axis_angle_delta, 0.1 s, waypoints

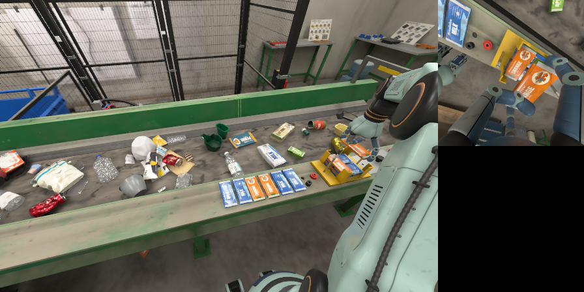R 373 -428 170, 0 0 -100, 0 -100 0, 103, tips 0 28 99, 63 35 147, -69 38 145. Base. Camera 51 192 639, 69 -16 -71, -22 -97 0

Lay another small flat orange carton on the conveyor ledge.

position: 0.0 7.0 0.0; rotation: 0.94 0.33 0.09 0.1; gripper: 8.8; thumb: 0.0 0.0 0.0; index: -0.6 -0.1 0.2; middle: 0.5 -0.1 0.2
base: 0.0 0.0 0.0
